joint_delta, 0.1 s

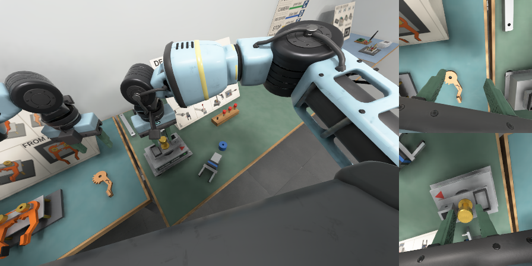R joints 129 4 -103 86 -78 79 62, 482 41 111, 0 -1 -100, -29 96 -1, 36. L joints 130 49 -106 104 96 -82 54, 507 258 110, -1 0 -100, 2 -100 0, 70. Torso joints 391. Base. Head -14 52. Camera 193 -18 486, 60 -15 -79, -24 -97 0

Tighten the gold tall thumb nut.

R488503515499484513222500 B500500500
